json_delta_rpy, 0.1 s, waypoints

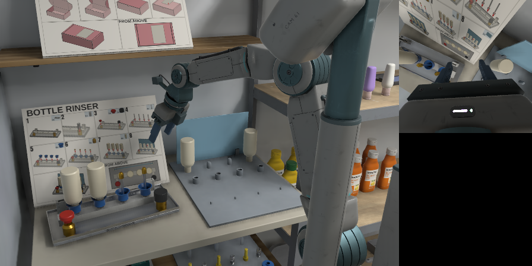R 588 232 191, 38 27 -89, 58 -82 0, 64. Base. Camera -456 497 633, 87 -33 -38, -35 -94 0

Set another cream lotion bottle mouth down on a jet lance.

{"arm": {"position": {"x": 38.0, "y": -64.5, "z": -16.3}, "rotation": {"roll": 0.6, "pitch": -1.1, "yaw": -1.2}}, "base": {"forward": 0.1, "left": 0.0, "turn_left": 0.0}}
